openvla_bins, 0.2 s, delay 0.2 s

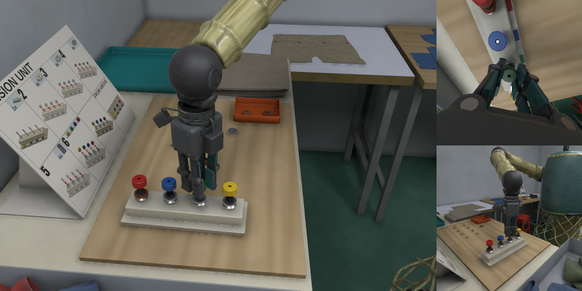R -37 70 796, 0 81 58, 66 -44 61, 23. Base. Camera 1426, 0 -81 -58

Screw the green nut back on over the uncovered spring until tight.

128 128 128 128 191 173 41 128 128 128
